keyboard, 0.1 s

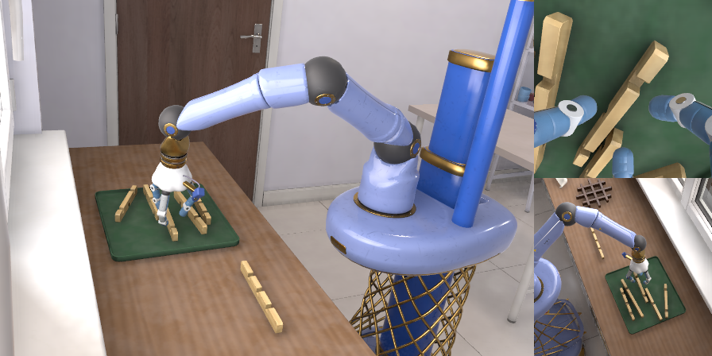R -179 602 1125, -7 98 20, -94 1 -35, 48, tips 0 -32 147, 27 16 147, -28 16 147. Base. Camera 1436, 4 40 92, 100 -10 0

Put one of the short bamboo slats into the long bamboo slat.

> a1 f6 x7 thumb 0 4 0 index -4 -2 0 middle 4 -2 0
